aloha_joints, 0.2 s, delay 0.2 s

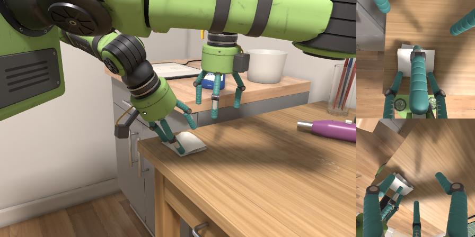R joints 52 79 -50 122 85 -92 -172, 385 -344 81, 5 3 -100, 53 -85 0, 92. L joints 84 -23 -106 92 -129 69 -69, 324 -270 23, 38 -38 -85, -31 -91 27, 73. Torso joints 620. Camera -271 -408 286, 92 22 -33, 24 -97 1
[1.459, -0.399, -1.843, 1.610, -2.256, 1.213, -1.197, 0.71, 0.900, 1.385, -0.865, 2.121, 1.487, -1.609, -3.006, 0.90, 0.620]

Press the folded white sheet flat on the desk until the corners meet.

[1.496, -0.390, -1.803, 1.647, -2.223, 1.245, -1.196, 0.70, 0.901, 1.386, -0.864, 2.124, 1.489, -1.611, -3.004, 0.90, 0.619]
